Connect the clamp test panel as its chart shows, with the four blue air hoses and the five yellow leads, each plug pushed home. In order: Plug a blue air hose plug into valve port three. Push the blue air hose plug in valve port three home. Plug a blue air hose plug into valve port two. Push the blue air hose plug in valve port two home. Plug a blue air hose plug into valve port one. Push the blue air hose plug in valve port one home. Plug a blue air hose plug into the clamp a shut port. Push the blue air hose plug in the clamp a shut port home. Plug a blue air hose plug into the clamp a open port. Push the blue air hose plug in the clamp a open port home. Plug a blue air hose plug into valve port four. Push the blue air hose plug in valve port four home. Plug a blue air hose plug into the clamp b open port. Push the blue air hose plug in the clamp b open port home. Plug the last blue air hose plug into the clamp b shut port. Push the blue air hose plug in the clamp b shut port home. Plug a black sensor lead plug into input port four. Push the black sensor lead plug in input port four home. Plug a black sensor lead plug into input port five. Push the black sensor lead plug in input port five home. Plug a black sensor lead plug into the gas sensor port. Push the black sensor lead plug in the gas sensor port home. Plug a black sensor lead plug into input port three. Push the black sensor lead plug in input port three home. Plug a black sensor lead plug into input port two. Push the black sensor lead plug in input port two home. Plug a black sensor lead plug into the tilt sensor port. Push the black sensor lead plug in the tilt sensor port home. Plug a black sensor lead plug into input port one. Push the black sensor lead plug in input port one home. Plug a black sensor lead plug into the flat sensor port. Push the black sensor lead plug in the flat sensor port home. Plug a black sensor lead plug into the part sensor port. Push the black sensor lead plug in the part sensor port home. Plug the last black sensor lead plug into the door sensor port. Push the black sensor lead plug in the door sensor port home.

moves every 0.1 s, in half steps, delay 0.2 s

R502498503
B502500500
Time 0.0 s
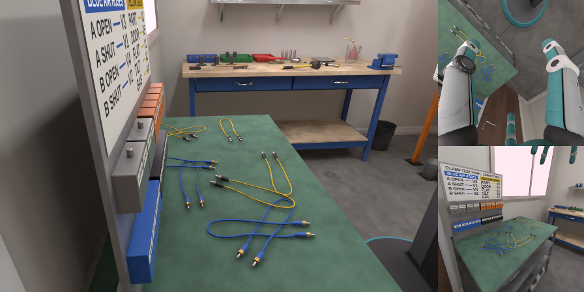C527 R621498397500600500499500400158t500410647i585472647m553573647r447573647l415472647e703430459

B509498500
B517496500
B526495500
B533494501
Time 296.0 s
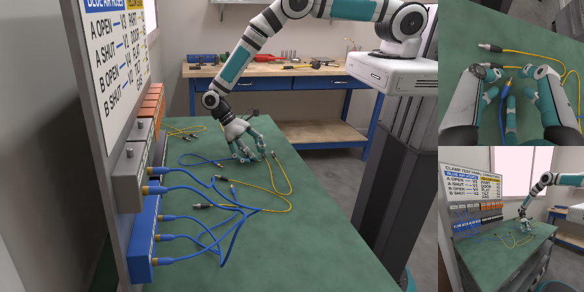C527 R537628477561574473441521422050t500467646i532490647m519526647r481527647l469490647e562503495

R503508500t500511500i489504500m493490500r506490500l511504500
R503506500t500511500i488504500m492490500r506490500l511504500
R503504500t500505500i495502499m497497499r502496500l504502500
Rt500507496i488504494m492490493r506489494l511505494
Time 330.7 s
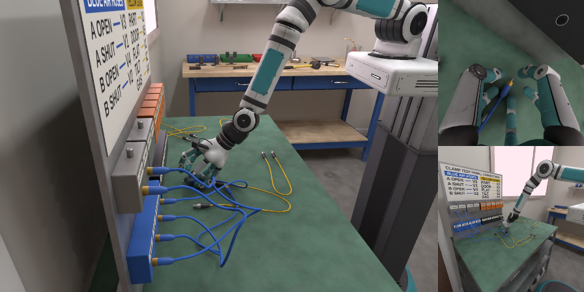C527 R482628440433574497519521596050t500467647i531490646m519526647r480528647l468489646e572493462

R501502502t500504500i496501500m497497500r502497500l503501500
R501504502t500508500i493502500m495494500r504494500l506502500
R501506502t500510500i490503500m494491500r506491500l509503500
R501506502t500511500i489504500m493490500r507490500l511504500
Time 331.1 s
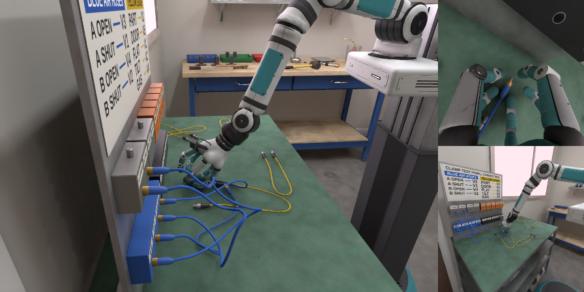C527 R482628440433574501524521595049t500468647i531490646m519526647r481527647l469490646e572494461

R502504503t500511500i489504500m493490500r508490500l511504500
R504502502t500511500i489504500m493491500r507490500l511504500
Rt500505500i495502500m496495500r500500499l499500500
R501500502t500504499i495502499m497496499
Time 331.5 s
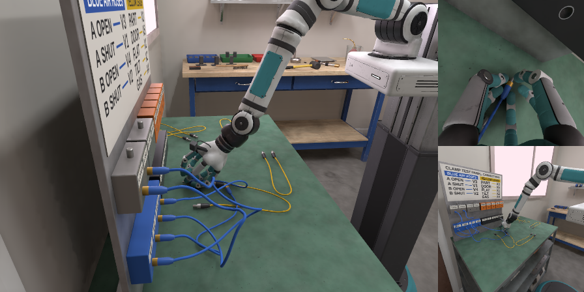C527 R481630440433574501524521595025t500481647i520494647m512516647r488518648l479493647e572496461

Rt500503498i495501497m497496496r504491495l506504496
R502498503t500508495i488504492m493490492r509484492l516507492
R504484502t500514490i480506485m487483485r516476484l525510485
R507464502t500520485i472509476m483476477r518470474l531514476
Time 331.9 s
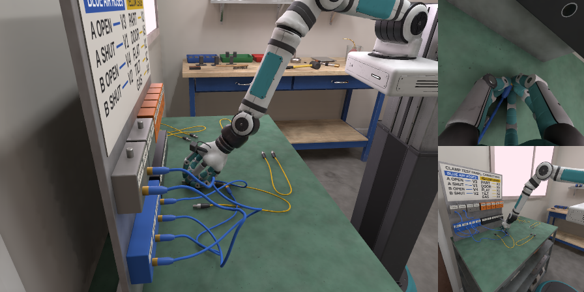C527 R481630440433574501524521595014t500487646i513496646m507510646r490517647l480492646e571496461

R525442503i473509476m484477477r517470473l528515476
R545426505i474509478r516471474l527516477
R539440505t500513492i480507485m488484485r512476482l520514485
R519474505t500515490i478507482m487482482r513474479l522515482
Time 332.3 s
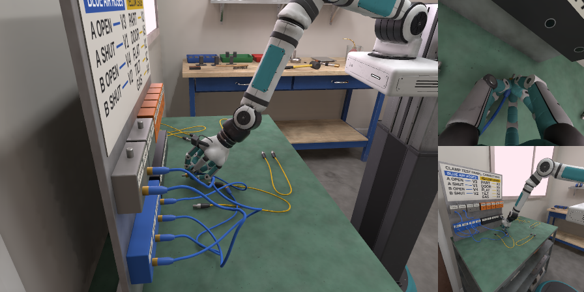C527 R484624440433574501524521595003t500492643i509497643m504506643r496513645l489491644e573489461

Rt500516489i476508481m486480481r514473477l524515481
Rt500512492i481506487m489485487r511477483l519513486
Ri482506487l518514486
Rt500511492
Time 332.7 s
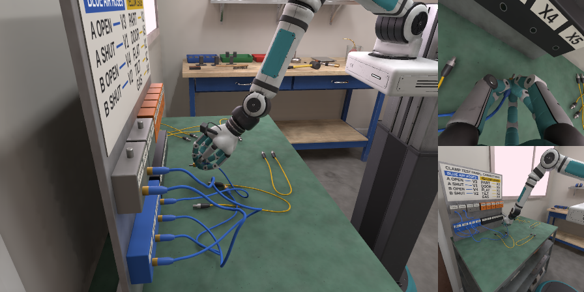C527 R489616440433574501524521595003t500492643i509497643m504506643r496513645l488491644e577481462

Rm490485487
Rr510477483
hold
R510486500
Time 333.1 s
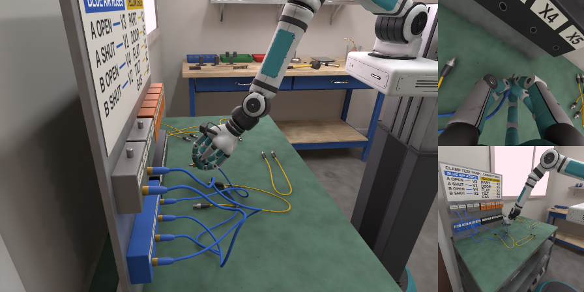C527 R489616440433574501524521595004t500492643i509497643m504506643r496513645l488491644e577481462

R525464496503498500500
R537446492504498499500
R544440488504498499500l518515486
R543438484506498501500t500513492i480507485m488484485r512475481l519515485
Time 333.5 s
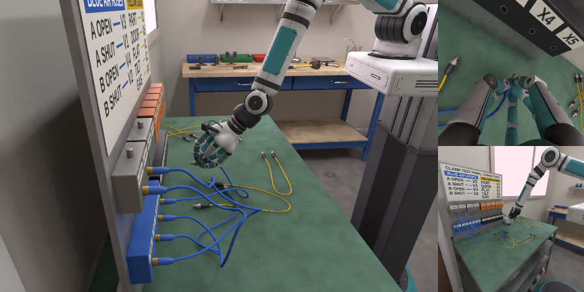C527 R491613440433574501524520595004t500492643i509497643m504506643r496513645l488491644e579478462

R540440479506500501500t500515489i477508481m487481481r513473477l522517481
R536440472506498501500t500517487i474508478m485479478r515470474l525518478
R533440464506498501500t500518486i473509477m484478477r516470472l526518477
R532442460506498501500t500515489i476508481m486480481r514472476l523517481
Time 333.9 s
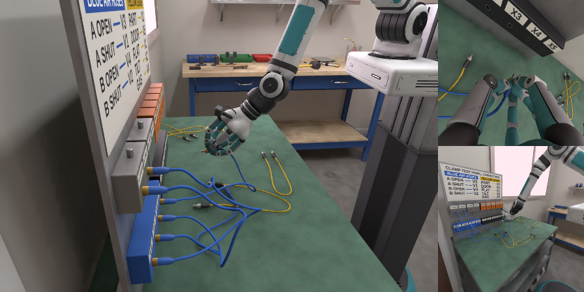C527 R500600436433574503523516596003t500492643i509497643m504506643r496513645l488491644e587466460

R530446454t500511493i482506487m489485487r510476483l517515487
R526450449503496500500i482506486r511476482l517516486
R522452444i481506486
R518452442501498502500r511476482
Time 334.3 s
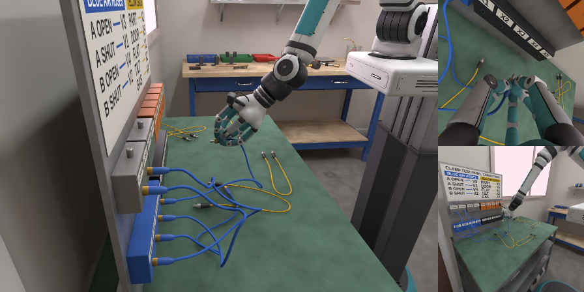C527 R506588427432573505521513597003t500492643i509497643m504506643r496513645l488491644e596458458

R514452440500498500500i482506486
R512452440t500511493i482506487m490485487l517516487
R511454443499498498500r510476483l516516487
R510458441496496498500t500510493
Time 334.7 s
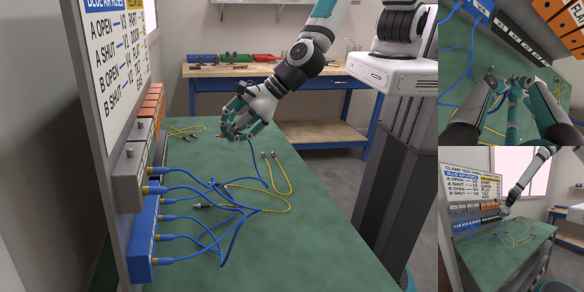C527 R510578414432573504518512598003t500492643i509497643m504506643r496513645l488492644e603454455

R503462436i483505487m490486488
R495468432496498498500r509477483
R491474431493498498500i483505488l515515488
R487478431493498498500
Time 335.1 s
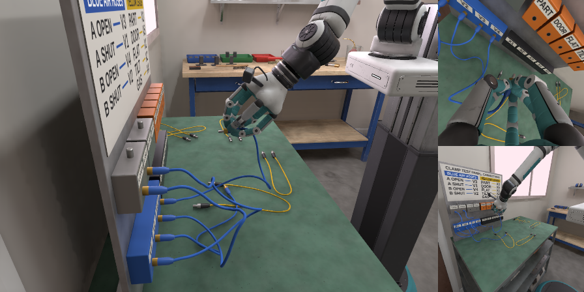C527 R512569400433574502517513598003t500492643i509497643m504506643r496513646l488492645e607453453

R481482431493498498500l515516487
R477486432492498499500
R470490432493498501500
R462494438496498501500t500511492i481506486m489485486r510475481l517517486
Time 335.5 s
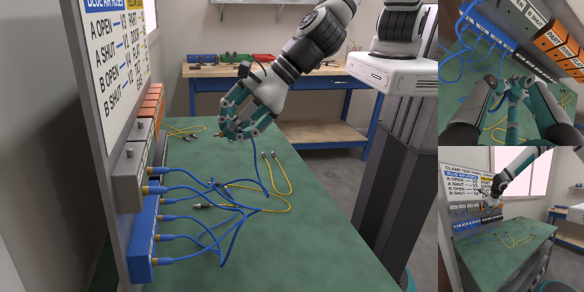C527 R509565386434575498516516597003t500492643i509497643m504506643r496513646l488492645e605458448

R455498446t500510493i482506487m490486488r509476483l516516487
R447500458t500511492i481506486m489485486r510475481l517517486
R439502471t500510493i482506487m490486487r510476482l516516487
R442504484t500511493i481506486m489484486r511474481l517517486
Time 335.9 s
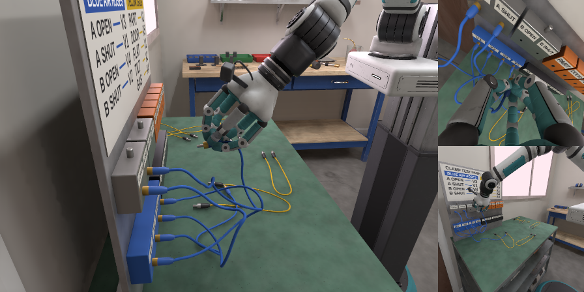C527 R500564370435575495515520597003t500492643i509497643m504506643r496513646l488492644e601469441

R454506493t500510493i482506487m490485487r510476482l516517487
R469504499498500501500t500513491i479507484m488483484r512473479l519518484
R486498501t500510493i482506487m490485487r510475482l516517487
R498496501
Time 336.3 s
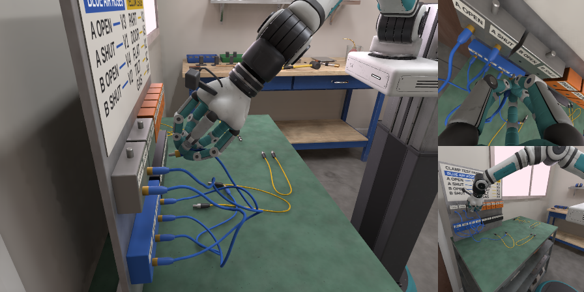C527 R487566365435576495515520597003t500492643i509497643m504506643r496513645l488492644e594481438

hold
hold
hold
hold
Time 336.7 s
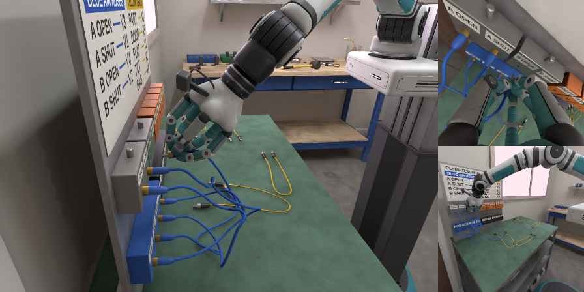C527 R485566365434575495515520597003t500492643i509497643m504506643r496513646l488492645e593484438

hold
hold
Rl515518487
hold
